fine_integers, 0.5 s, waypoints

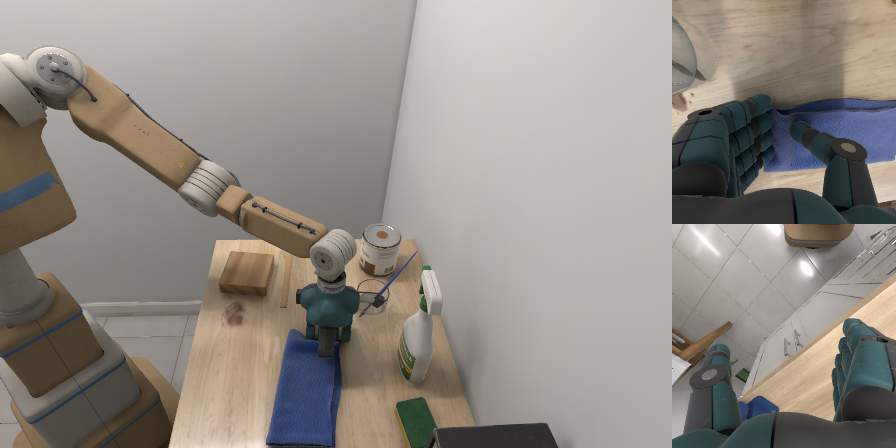R 660 -241 1108, 0 0 -100, 0 100 0, 156, tips 0 -96 181, 43 93 184, 14 93 184, -14 93 184, -43 93 184. L 631 423 940, 6 -8 -100, 60 -79 10, 24, tips 0 22 176, 43 -28 182, 14 -28 182, -14 -28 182, -43 -28 182. Camera 982 -21 1757, -48 61 -63, 75 65 6
66033,-24120,110752,13,-31391,52,15640,0,-9582,18063,4273,9285,18368,1425,9285,18368,-1424,9285,18368,-4273,9285,18368,63110,42287,93959,28885,9771,546,2393,0,2211,17580,4273,-2762,18159,1424,-2762,18159,-1424,-2762,18159,-4273,-2763,18159

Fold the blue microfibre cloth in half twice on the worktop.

65986,-24165,110760,9,-31403,47,15640,0,-9581,18064,4274,9284,18368,1424,9284,18368,-1424,9284,18368,-4273,9284,18368,63767,41528,93559,28855,9690,631,0,0,837,17294,4273,-1632,18087,1424,-1632,18087,-1424,-1632,18087,-4273,-1632,18087
